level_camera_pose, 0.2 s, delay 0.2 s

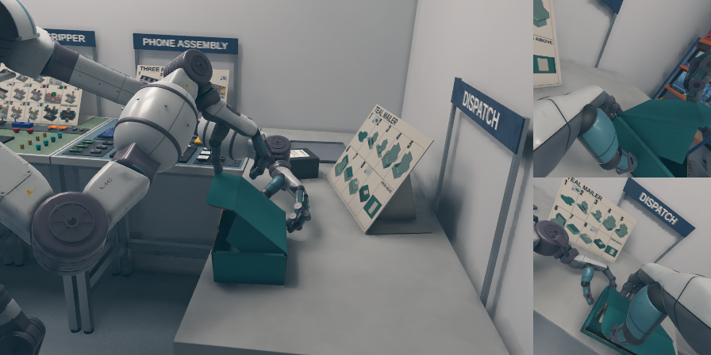R -56 397 1101, -3 100 1, 100 3 -3, 64, tips 21 16 153, 30 101 154, 6 100 154. L 40 544 1142, -45 53 -72, -85 0 53, 85, tips 21 -6 153, 29 -111 155, 6 -111 154. Base. Camera 1447, 1 36 93, 100 -4 0
R486599525497600501600503497064t500500500i500500500m500500500 L510636536455553428415500553085t500500500i500500500m500500500 B500500500

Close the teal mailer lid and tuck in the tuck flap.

R484607525510599500599490497064i500499500 L510636536455553428416500554085i500501500
